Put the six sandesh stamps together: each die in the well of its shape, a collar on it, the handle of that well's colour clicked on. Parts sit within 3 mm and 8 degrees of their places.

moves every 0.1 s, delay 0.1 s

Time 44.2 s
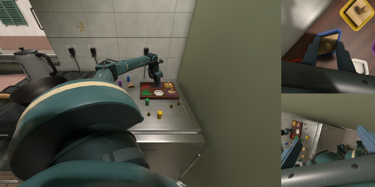C538 R564476199537574556543540419110e537494121 L531609418528594518553501415033e460554356 E560538

L482487476498494502500
L474487465497490504500
L468489458496487505500
L466492455494485506500
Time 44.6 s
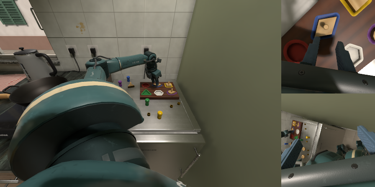C538 R564476199537574556543540419110e537494121 L526605411526595519557500418033e450549354 E560538

L466493454494485506500
L466495454494485505500
L466495454493485505500
L466496453493485505500
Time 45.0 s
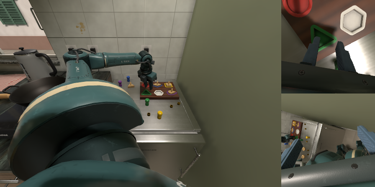C538 R564476199537574556543540419110e537494121 L510601390513598516575501434033e435539348 E560538

L467496453493485504500
L467497453492485504500e475480477
L467498455492485504500e476483476
L469499457493486503500
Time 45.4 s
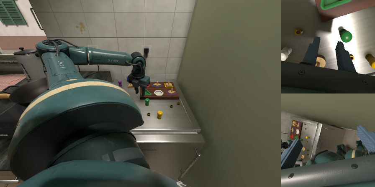C538 R564476199537574556543540419110e537494121 L496599370505600509587500451033e424529339 E560538

L475501464494488502500
L482503474495492501500
L490504485497495501500
hold
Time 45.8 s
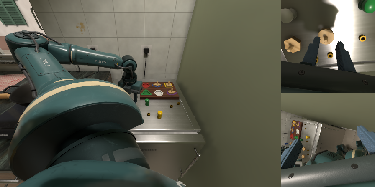C538 R564476199537574556543540419110e537494121 L485600355501600501594500467033e417523330 E560538

L499501499
L500500500
hold
L500505500
L500514499
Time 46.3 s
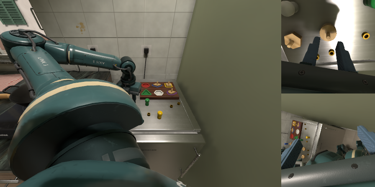C538 R564476199537574556543540419110e537494121 L484600354500600500595500469033e417522329 E560538

L500523498
L499528498
L499526499
L500519499
